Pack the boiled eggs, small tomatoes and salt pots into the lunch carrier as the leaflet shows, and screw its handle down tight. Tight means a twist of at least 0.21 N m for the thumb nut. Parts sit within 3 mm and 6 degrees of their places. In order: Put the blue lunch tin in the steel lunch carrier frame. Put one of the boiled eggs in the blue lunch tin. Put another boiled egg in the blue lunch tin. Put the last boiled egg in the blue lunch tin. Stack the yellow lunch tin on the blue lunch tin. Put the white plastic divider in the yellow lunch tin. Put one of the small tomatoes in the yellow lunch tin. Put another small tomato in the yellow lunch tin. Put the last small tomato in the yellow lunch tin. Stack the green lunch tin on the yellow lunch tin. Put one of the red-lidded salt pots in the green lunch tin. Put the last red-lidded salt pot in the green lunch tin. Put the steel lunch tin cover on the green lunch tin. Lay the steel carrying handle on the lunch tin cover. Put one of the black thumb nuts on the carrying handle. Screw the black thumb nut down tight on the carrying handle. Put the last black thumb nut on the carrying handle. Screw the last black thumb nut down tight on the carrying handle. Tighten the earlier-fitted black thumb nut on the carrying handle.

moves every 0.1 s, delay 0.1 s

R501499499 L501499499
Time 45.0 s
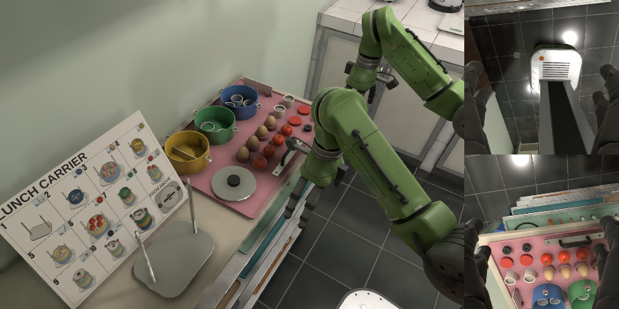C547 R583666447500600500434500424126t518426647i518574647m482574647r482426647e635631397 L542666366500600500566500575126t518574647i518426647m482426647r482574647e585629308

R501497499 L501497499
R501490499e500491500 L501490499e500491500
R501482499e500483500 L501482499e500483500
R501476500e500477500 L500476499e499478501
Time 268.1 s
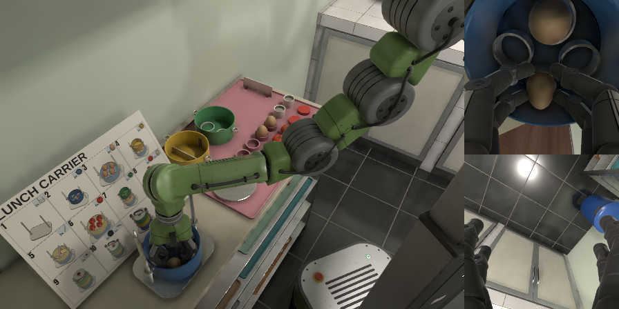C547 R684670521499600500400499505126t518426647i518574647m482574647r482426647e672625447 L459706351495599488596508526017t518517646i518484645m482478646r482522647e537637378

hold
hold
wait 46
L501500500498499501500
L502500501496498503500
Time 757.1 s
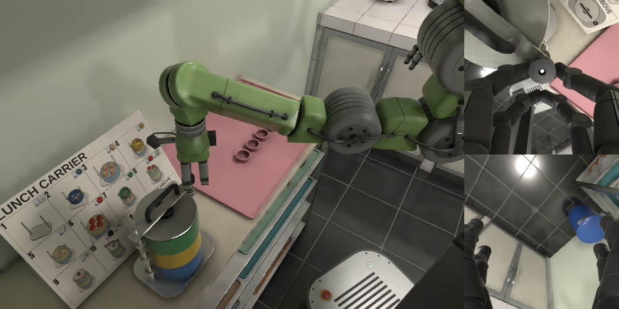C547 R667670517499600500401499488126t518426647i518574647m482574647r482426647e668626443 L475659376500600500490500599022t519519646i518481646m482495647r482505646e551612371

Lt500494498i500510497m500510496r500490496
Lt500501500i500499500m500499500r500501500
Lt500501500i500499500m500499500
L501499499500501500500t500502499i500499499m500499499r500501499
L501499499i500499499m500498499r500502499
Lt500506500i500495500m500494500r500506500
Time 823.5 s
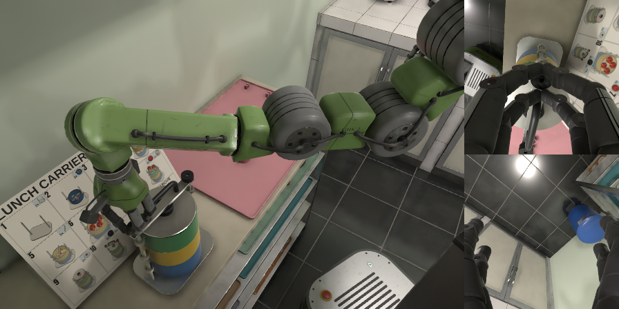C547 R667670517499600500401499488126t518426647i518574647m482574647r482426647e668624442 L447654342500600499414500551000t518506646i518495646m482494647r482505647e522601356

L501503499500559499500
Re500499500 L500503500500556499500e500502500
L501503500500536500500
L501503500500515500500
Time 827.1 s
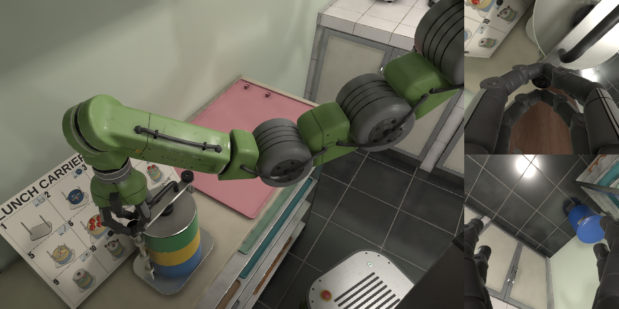C547 R667670517499600500401499488126t518426647i518574647m482574647r482426647e669624442 L446654342499600499599501513000t518506646i518495646m482494647r482505647e518618356

L502500500
L502503500
L502506500500504500500
L502506499500523500500
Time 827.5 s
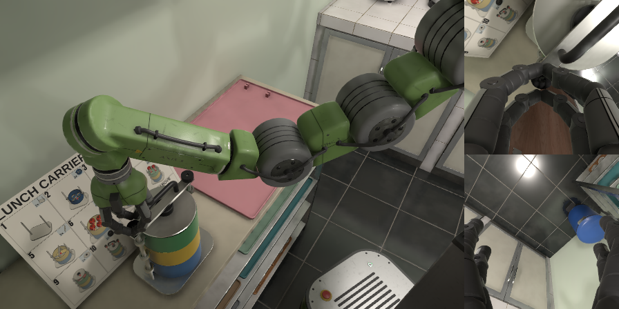C547 R667670517499600500401499488126t518426647i518574647m482574647r482426647e669624442 L446654342499600499599501512000t518506646i518496646m482495647r482505647e518618356

L502506499500544500500
L501506499500556499500
L501506499500559499500
L502506499500559499500
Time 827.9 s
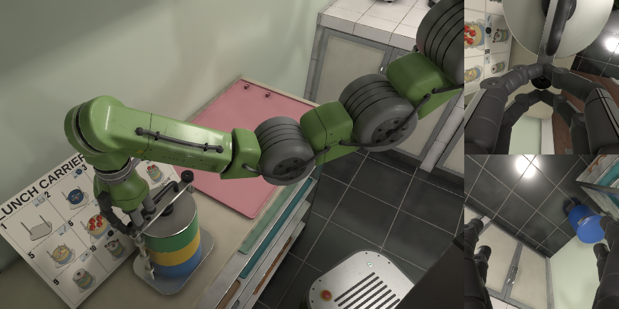C547 R667670517499600500401499488126t518426647i518574647m482574647r482426647e668624442 L446654342499600499588501453000t518506646i518496646m482495647r482505647e518618356

L502506499499559499500
L501506499499559499500
L501506499499560499500
L501506498500559499500
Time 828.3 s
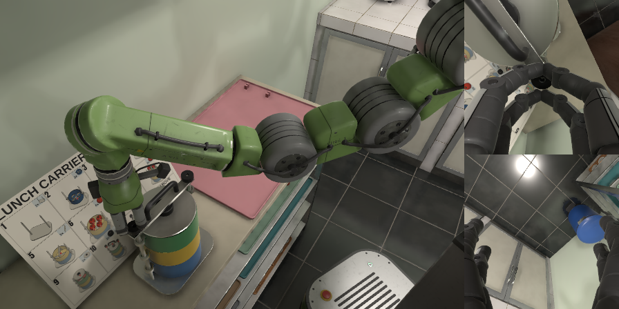C547 R667670517499600500401499488126t518426647i518574647m482574647r482426647e668624442 L446654343499600500524500403000t518506646i518496646m482495647r482505647e519616356

L501506498500559499500
L501506498500559499500
L501505499499559500500
L501505499499559500500
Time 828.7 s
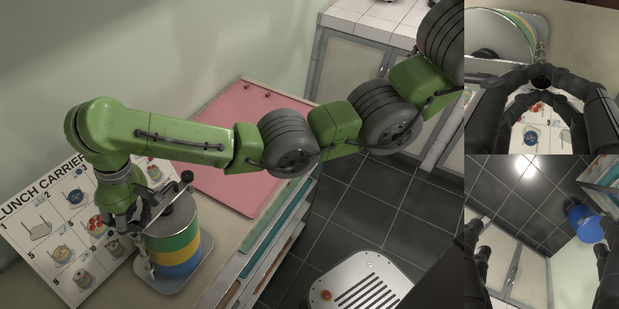C547 R667670517499600500401499488126t518426647i518574647m482574647r482426647e668624442 L447654343499600500445500417000t518506646i518496646m482494647r482505646e519613356

L500506499499560499500
L500505499500560499500
L501505499500559499500m500518491r500483492
L501505499500559500500m500518491r500482491
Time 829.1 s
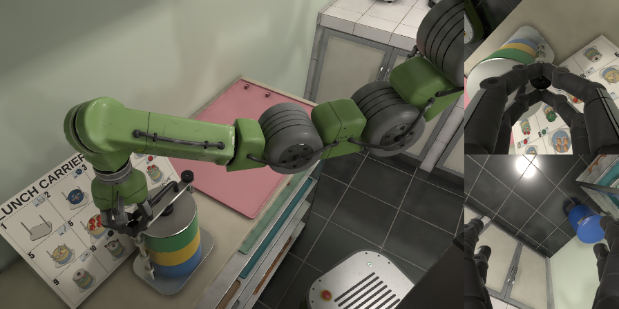C547 R667670517499600500401499488126t518426647i518574647m482574647r482426647e668624442 L447654342499600500401499485000t518506646i518496646m482495647r482505647e520610356

L501505499500559500500i500518492m500519491r500481491
L501505499500559499500i500517492m500518491r500482491
L501505498500559499500
L501504499500559500500i500518492r500480491
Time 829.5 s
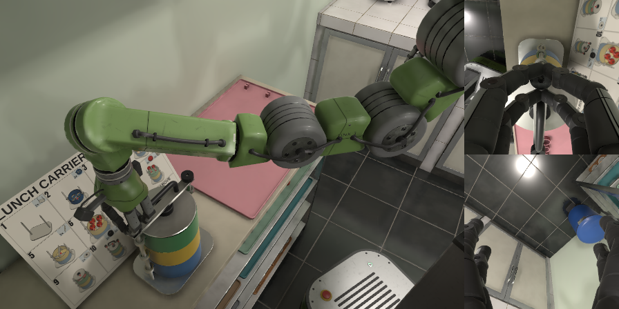C547 R667670517499600500401499488126t518426647i518574647m482574647r482426647e668624442 L447654342500600499422500563000t518506646i518496646m482495647r482505647e521607356

L501504499500555500500
L500504499500536499500r500480490
L500504498500515499500m500519491
hold
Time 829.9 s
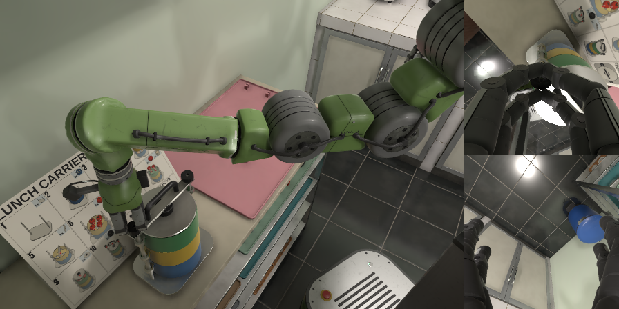C547 R667670517499600500401499488126t518426647i518574647m482574647r482426647e668624442 L447654342500600499473501596000t518506646i518496646m482495647r482505648e522604357

hold
L500500498
L500496497500497500500
L500495497501478500500m500519490
L501496497500458501500
